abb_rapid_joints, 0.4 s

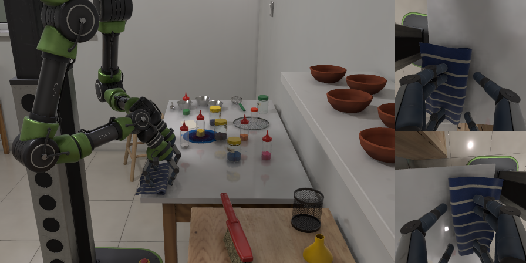R joints -47 -29 125 -28 -66 -133, 282 -73 26, 0 0 -100, -100 -8 0, 48, tips 0 -33 146, 12 32 147, -12 32 147. L joints -55 -25 123 -35 -77 -119, 275 48 27, 0 0 -100, 100 8 0, 48, tips 0 33 146, 12 -32 146, -12 -32 147. Torso joints 618. Base. Camera 507 -1347 728, -7 93 -37, 100 7 -1
T_ROB_R: MoveAbsJ [-47.3,-29.4,124.9,-28.4,-66.5,-132.5], vmax, fine, tool0;
T_ROB_R: g_MoveTo 48.1;
T_ROB_R: Set_thumb [0.0,-33.1,145.6];
T_ROB_R: Set_index [11.5,32.1,146.7];
T_ROB_R: Set_middle [-11.5,32.3,146.7];
T_ROB_L: MoveAbsJ [-55.0,-25.5,122.7,-34.7,-76.8,-118.6], vmax, fine, tool0;
T_ROB_L: g_MoveTo 48.0;
T_ROB_L: Set_thumb [0.0,33.2,145.6];
T_ROB_L: Set_index [11.5,-32.1,146.4];
T_ROB_L: Set_middle [-11.5,-31.8,147.0];
Set_torso [617.7];
Set_base [0.0,0.0,0.0];

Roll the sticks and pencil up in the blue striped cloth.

T_ROB_R: MoveAbsJ [-47.1,-29.2,123.4,-28.5,-65.1,-132.0], vmax, fine, tool0;
T_ROB_R: g_MoveTo 48.2;
T_ROB_R: Set_thumb [0.0,-33.3,145.6];
T_ROB_R: Set_middle [-11.5,31.7,146.8];
T_ROB_L: MoveAbsJ [-55.2,-25.5,121.2,-35.0,-75.5,-117.4], vmax, fine, tool0;
T_ROB_L: g_MoveTo 48.2;
T_ROB_L: Set_thumb [0.0,33.5,145.6];
T_ROB_L: Set_index [11.5,-31.5,146.5];
T_ROB_L: Set_middle [-11.5,-32.0,147.0];
Set_base [0.0,-0.1,0.0];
